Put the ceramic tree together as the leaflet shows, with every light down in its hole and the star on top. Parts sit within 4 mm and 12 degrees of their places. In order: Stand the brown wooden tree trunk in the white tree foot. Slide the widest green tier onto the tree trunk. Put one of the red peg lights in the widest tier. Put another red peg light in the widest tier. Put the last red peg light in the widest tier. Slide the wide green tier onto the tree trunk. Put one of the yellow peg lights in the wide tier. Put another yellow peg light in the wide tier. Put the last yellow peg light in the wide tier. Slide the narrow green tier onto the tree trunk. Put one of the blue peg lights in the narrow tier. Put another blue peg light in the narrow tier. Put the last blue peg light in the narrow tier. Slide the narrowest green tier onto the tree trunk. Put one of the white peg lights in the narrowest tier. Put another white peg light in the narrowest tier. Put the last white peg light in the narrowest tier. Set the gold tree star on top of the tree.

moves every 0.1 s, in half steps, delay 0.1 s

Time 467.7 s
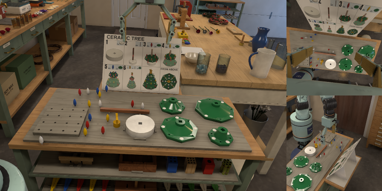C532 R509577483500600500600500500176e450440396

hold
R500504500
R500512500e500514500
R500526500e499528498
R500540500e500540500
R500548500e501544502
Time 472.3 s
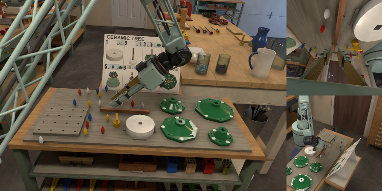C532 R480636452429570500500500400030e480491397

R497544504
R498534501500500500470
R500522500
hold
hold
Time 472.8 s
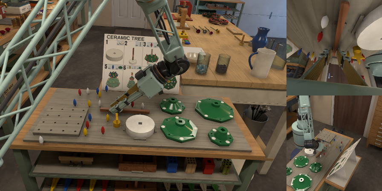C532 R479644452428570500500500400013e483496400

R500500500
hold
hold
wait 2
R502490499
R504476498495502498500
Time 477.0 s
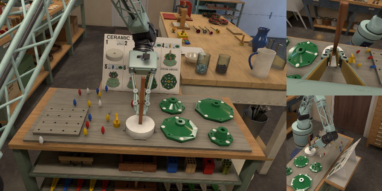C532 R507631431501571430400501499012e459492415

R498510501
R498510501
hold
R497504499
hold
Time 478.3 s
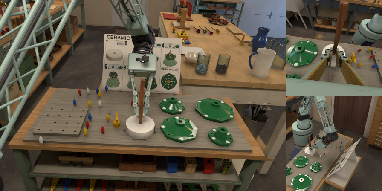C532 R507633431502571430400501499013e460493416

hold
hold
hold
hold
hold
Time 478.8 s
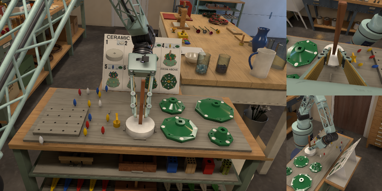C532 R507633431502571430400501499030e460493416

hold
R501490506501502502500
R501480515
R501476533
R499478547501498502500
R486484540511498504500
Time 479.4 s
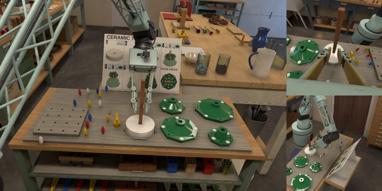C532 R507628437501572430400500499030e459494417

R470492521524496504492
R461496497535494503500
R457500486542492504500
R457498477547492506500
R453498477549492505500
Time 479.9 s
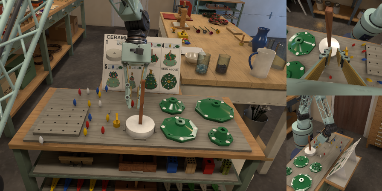C532 R497628437501589454400498492022e448478398

R452498475549492505500
R450498476549492505500
R453496477547492506500
R457496481542492504500
R469498486530496503500
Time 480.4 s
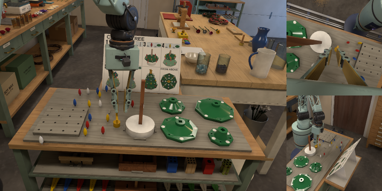C532 R485628431501600494401500483022e434462367

hold
R497498499504500503500
hold
hold
R500502500
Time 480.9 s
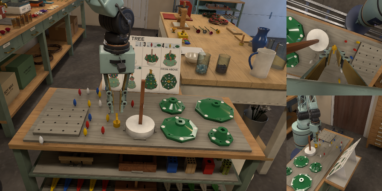C532 R483627430500600500402500482022e431460363

hold
R500506500
R500518500
R502530499
R501540497
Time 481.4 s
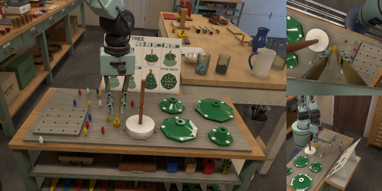C532 R483631430500600500402500482022e433461365

R501538497
R500528500
R500514500502500499478
R497508499
R499504498
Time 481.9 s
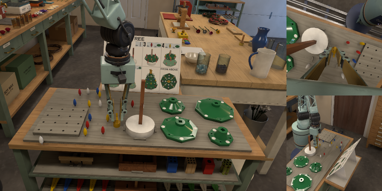C532 R483638429500600500402500482018e437463369

R500502500
hold
hold
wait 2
R500490500
R497476499
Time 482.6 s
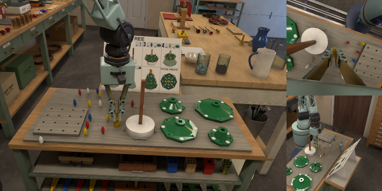C532 R483637429500600501402500482006e436463368

R488462495
R477460489
R462474483
R453496481
R464520486
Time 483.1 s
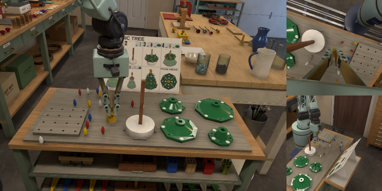C532 R475630426501600501402501482006e428459360

R484532495
R498534501
R498524501
R498512501
hold
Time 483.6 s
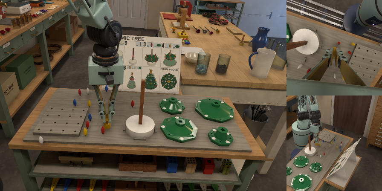C532 R473637425500600500402500482006e431461365

R500500500
hold
hold
R500504500
R499508498
hold
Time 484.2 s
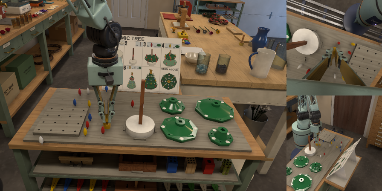C532 R473638425500600500402500482006e431461365

R500500500
hold
hold
hold
hold
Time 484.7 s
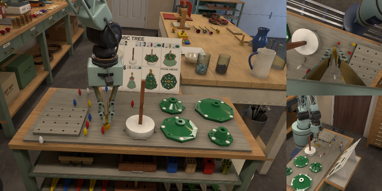C532 R473638425500600501402500482006e431461365

hold
R500500500500500500515
R500500500500500500513
hold
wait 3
R500490500
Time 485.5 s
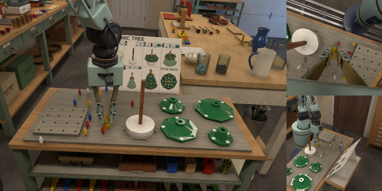C532 R473638425500600501402500482019e431461365

R500474500
R500448500
R505430502
R527426514
R555438531498498501500
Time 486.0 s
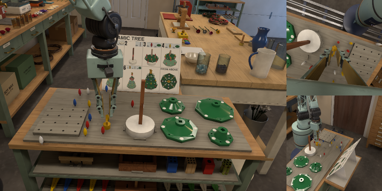C532 R474625426500600501402501482019e425458356

R587464549
R604488558498498501500
R620502561498496501500
R623504559499496498536
R627504558
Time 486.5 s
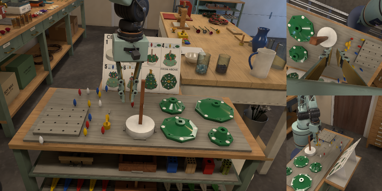C532 R499618440498600500402498480019e442465370

R628504555502498495500
R626506551502496495500
R625508550
R626508547502498495500
R630506541502496495500
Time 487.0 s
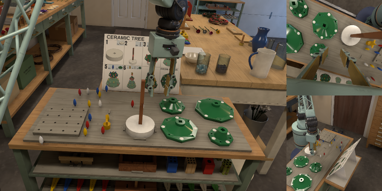C532 R532619454498600499403497478055e464477385

R631508535
R633510530
R637508524504498494500
R639504518504496494500
R640506517502496495500
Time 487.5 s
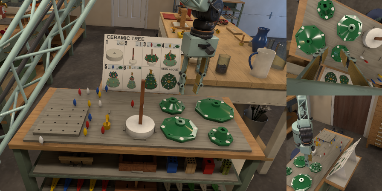C532 R568620463498600499403498475055e487495394

R636516517
R615540512502498495500
R586556507
R546552504
R516534501
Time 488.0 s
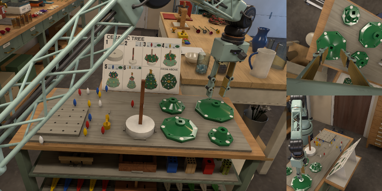C532 R597628467497600499404497473055e507515400

hold
hold
R500502500
hold
hold
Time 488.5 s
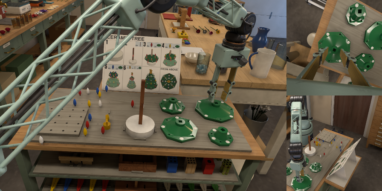C532 R597630467500600500404500473055e506514400

hold
R500516500
R499530498
R499532498
R499520498500500500473
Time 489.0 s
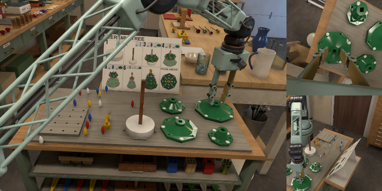C532 R597635466500600500404500473055e507515401

R500510500
R498506501
hold
hold
hold
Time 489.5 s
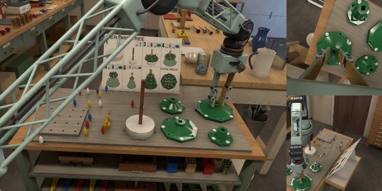C532 R597637466500600500404500473038e507515401

hold
R499492498
R494480496
R477446489
R453412481
R425392470
R405394462
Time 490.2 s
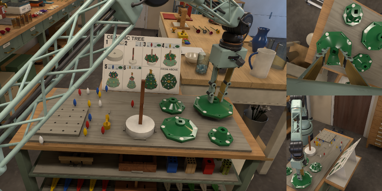C532 R590625463501600501404501473038e496502395

R394398457
R392400453497502504500
R390398454
R387396456
R386398454498502505500
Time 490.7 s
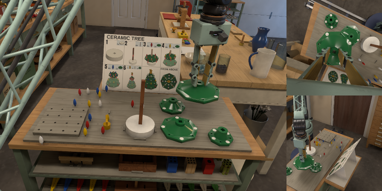C532 R562598451502600501404502474038e469477378

R388402446
R390406441
R386416445
R382430451496502504500
R381456454
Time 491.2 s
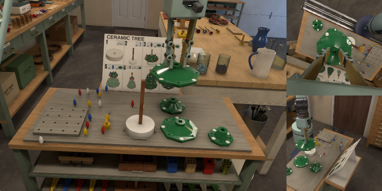C532 R531575436502600502403502475038e440461358

R388478455498502505500
R412490463
R441496476
R471512490
R491526495
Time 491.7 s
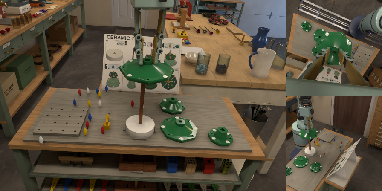C532 R507572427501600501403501476038e425457347

R500528500
R500522500
hold
hold
hold
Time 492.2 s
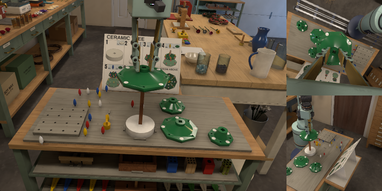C532 R507578426500600500403500476038e427457348

R500496500
hold
R501498497
R503500496
R501502497
R499504498
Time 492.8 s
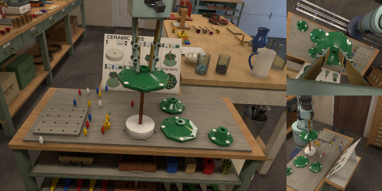C532 R507579426500600501403500476038e427457348

R500506500
R500504500
R500500500
hold
hold
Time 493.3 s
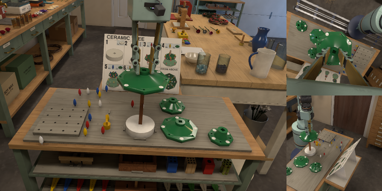C532 R507581426500600500403500476038e427457349

R500502500
R500512500
R501530497
R500548496
R499562498
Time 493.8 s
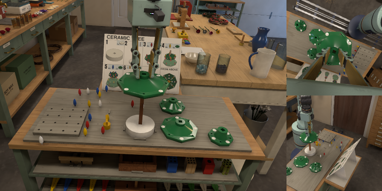C532 R507588426500600500403500476038e429458350

R500566500
R500568500
R499570498
R498568496
R498564496
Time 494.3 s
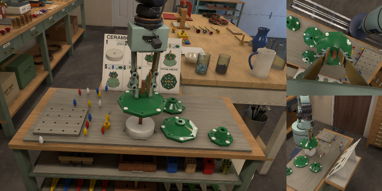C532 R507608425500600500403500476038e436460357

R497564499
R498564501
R498560501
R499554498
R499534498
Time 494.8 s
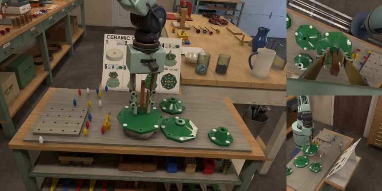C532 R507626426500600501403500476038e443463364

R500516500
hold
hold
R500496500
hold
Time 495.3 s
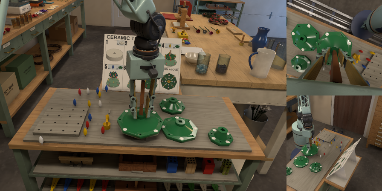C532 R507629426500600501403500476038e445464366

hold
R499498498500500500515
hold
hold
hold
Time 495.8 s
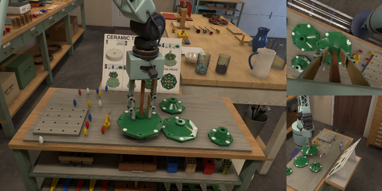C532 R507629425500600501403500476054e445464365

hold
hold
R501490502
R503478501
R498470492500502500500
R493470477498504501500
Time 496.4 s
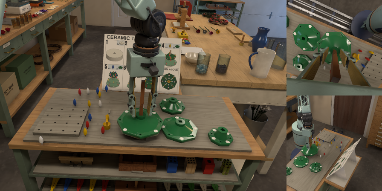C532 R507625425500600501403500476054e443463363

R482478446498508501500
R471492419500514500474
R456498410500518500500
R445500420498522501500
R430500450497522499500
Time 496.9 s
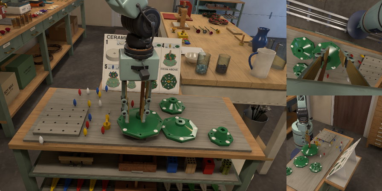C532 R498622406500600502400500490032e431458349

R418500483496522500500
R405508520496522502500
R402518542497520504500
R414536547497516504500
R438550542500510504500
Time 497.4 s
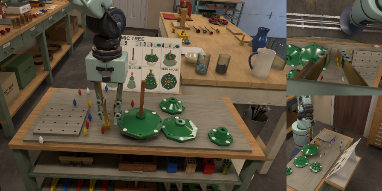C532 R474626409503600499401503510028e421456348

R469544527
R489526510503502505500
R499510503
hold
hold
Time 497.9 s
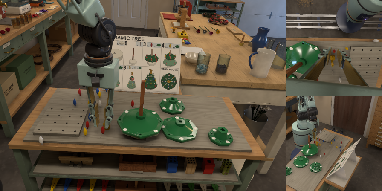C532 R470633413501600499401501512027e424458353

hold
R498522501
R499542503
R500546504
R497532504502500499481
